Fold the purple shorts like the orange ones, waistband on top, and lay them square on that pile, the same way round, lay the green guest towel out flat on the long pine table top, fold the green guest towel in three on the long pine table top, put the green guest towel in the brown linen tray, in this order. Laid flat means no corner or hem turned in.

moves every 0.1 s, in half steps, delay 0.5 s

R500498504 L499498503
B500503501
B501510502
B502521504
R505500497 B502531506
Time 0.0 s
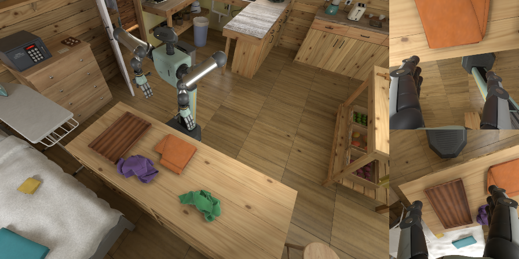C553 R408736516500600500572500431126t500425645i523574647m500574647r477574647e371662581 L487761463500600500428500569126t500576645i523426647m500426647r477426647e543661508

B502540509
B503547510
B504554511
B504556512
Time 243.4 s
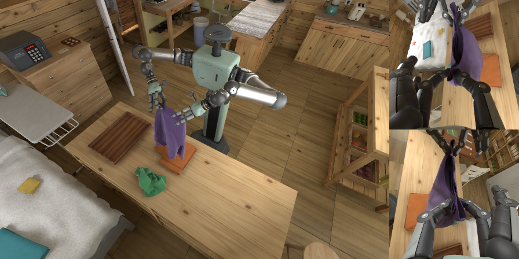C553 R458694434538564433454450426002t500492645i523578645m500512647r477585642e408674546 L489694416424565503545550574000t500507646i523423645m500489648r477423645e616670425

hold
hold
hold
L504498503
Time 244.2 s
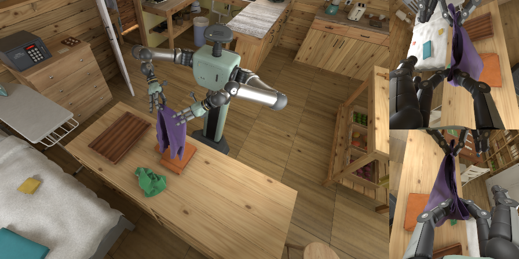C553 R459694433537564433455450426002t500492645i523578645m500512647r477585642e408674547 L489694415424564503545550574000t500507646i523423645m500489648r477423645e616670425

hold
hold
hold
hold
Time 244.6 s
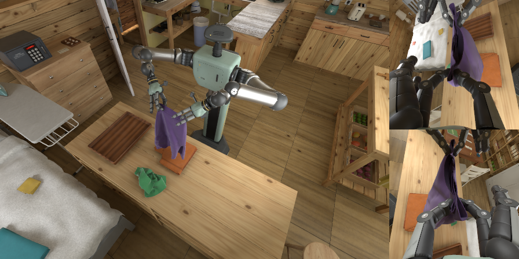C553 R459695433537564433455450426002t500492645i523578645m500512647r477585642e408674547 L489694415424564503545550574000t500507646i523423645m500489648r477423645e616670425

hold
hold
hold
hold
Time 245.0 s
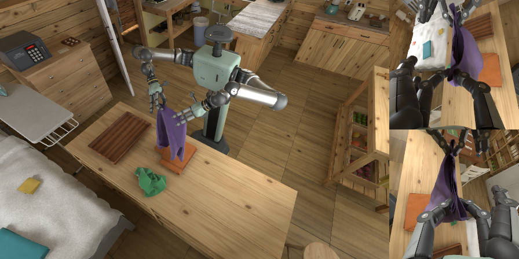C553 R459695433537564433455450426002t500492645i523578645m500512647r477585642e408674547 L489694415424564503545550574000t500507646i523423645m500489648r477423645e616670425

hold
hold
hold
hold
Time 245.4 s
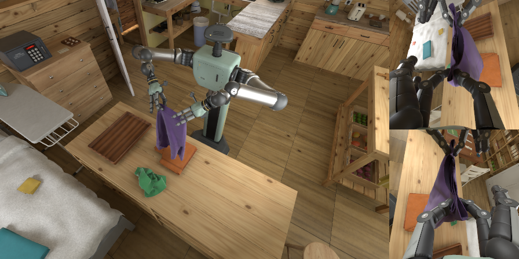C553 R459695433537564433455450426002t500492645i523578645m500512647r477586642e408674547 L489694415424564503545550574000t500507646i523423645m500489648r477423645e616670425

hold
hold
hold
hold
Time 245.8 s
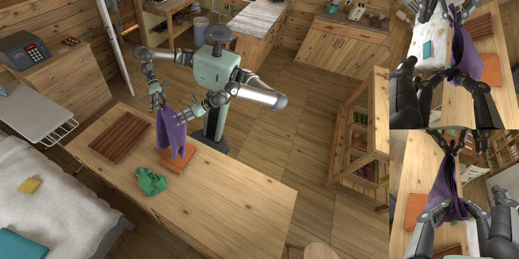C553 R459695433537564433455450426002t500492645i523578645m500512647r477586642e408674547 L489694415424564503545550574000t500507646i523423645m500489648r477423645e616670425

hold
hold
hold
hold
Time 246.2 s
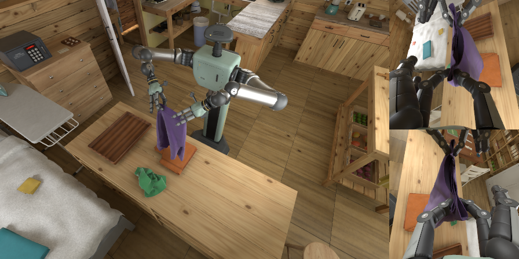C553 R459695433537564433455450426002t500492645i523578645m500512647r477586642e408674547 L489694415424564503545550574000t500507646i523423645m500489648r477423645e616670425

hold
hold
hold
hold
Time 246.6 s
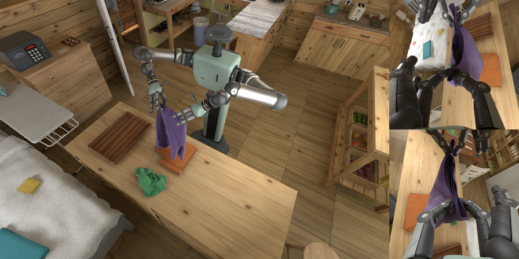C553 R459695433537564433455450426002t500492645i523578645m500512647r477586642e408674547 L489694415424564503545550574000t500507646i523423645m500489648r477423645e616670425

hold
hold
hold
hold
